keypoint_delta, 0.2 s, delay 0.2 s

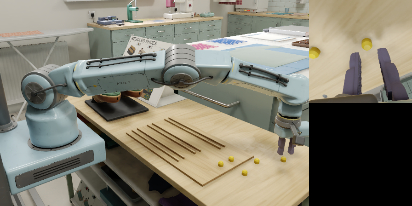R 386 458 749, 0 100 0, 99 0 12, 22. Base. Camera 1258, 0 37 93, 100 1 0

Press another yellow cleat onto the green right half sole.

R500516503504500500495500498 B500500500
